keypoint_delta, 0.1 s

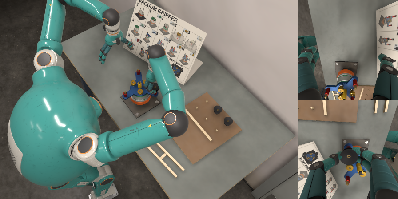R 24 1109 722, 1 100 0, -77 1 -64, 21, tips 0 -20 144, 12 17 145, -12 19 146. L -168 1121 931, -1 100 0, 82 1 57, 126, tips 0 84 140, 12 -83 141, -12 -83 141. Base. Camera 1284, 0 86 51, 100 0 0

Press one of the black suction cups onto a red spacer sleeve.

R500497500489500491510500509t500508498i500496499m500495499 L500500500t500501500i500501500m500500500 B500500500
